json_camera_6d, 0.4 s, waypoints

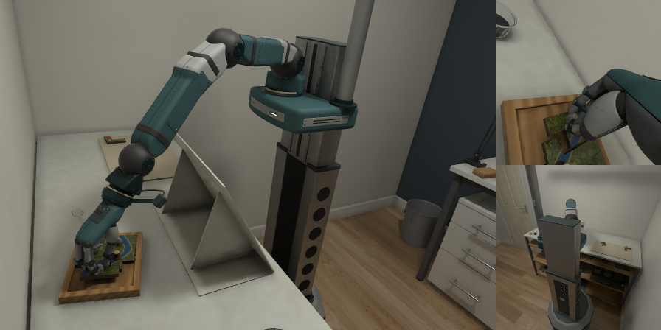R -315 214 743, -11 91 39, -57 27 -77, 7, tips 14 33 125, 22 58 126, 4 54 126. Base. Camera 584, 10 -90 -42
{"arm": {"position": [-0.315, 0.214, 0.743], "rotation": [0.812, 0.308, -0.496, -0.574, 0.265, -0.775], "gripper": 0.007, "thumb": [0.014, 0.033, 0.125], "index": [0.022, 0.058, 0.126], "middle": [0.004, 0.054, 0.126]}, "base": [0.000, 0.000, 0.000]}

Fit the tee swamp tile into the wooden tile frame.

{"arm": {"position": [-0.316, 0.219, 0.748], "rotation": [0.793, 0.294, -0.533, -0.603, 0.257, -0.755], "gripper": 0.000, "thumb": [0.015, 0.040, 0.123], "index": [0.021, 0.052, 0.124], "middle": [0.004, 0.053, 0.125]}, "base": [0.000, 0.000, 0.000]}
